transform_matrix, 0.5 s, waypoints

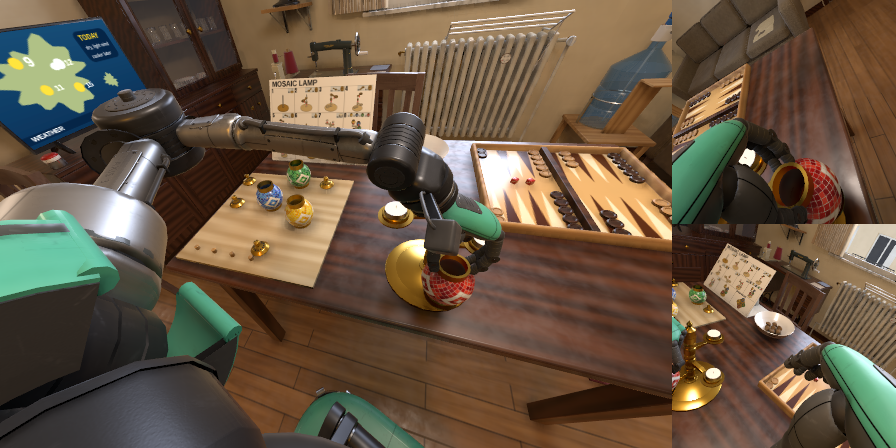R 512 -229 346, -10 37 -92, 73 66 19, 96, tips 15 -12 123, 21 106 124, 4 106 125, -13 107 122, -28 104 102. L 406 38 157, -3 -2 -100, -59 81 0, 41, tips 15 -15 125, 24 -71 126, 6 -72 125, -10 -43 56, -22 -42 51. Base. Head 35 37. Camera 153 50 477, 52 46 -72, 57 -81 -11
right matrix: -0.674 0.732 -0.098 0.512 0.658 0.655 0.371 -0.229 0.336 0.186 -0.923 0.346; gripper: 0.096; thumb: 0.015 -0.012 0.123; index: 0.021 0.106 0.124; middle: 0.004 0.106 0.125; ring: -0.013 0.107 0.122; little: -0.028 0.104 0.102
left matrix: -0.810 -0.586 -0.025 0.406 -0.586 0.810 -0.018 0.038 0.031 0.000 -1.000 0.157; gripper: 0.041; thumb: 0.015 -0.015 0.125; index: 0.024 -0.071 0.126; middle: 0.006 -0.072 0.125; ring: -0.010 -0.043 0.056; little: -0.022 -0.042 0.051
base: 0.000 0.000 0.000
head: 0.619 0.647

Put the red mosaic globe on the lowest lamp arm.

right matrix: -0.674 0.732 -0.098 0.512 0.658 0.655 0.371 -0.228 0.336 0.186 -0.923 0.346
left matrix: -0.810 -0.586 -0.024 0.406 -0.586 0.810 -0.018 0.037 0.030 0.000 -1.000 0.149; gripper: 0.027; thumb: 0.016 -0.015 0.125; index: 0.024 -0.070 0.126; middle: 0.006 -0.071 0.125; ring: -0.011 -0.042 0.056
base: 0.000 0.000 -0.001
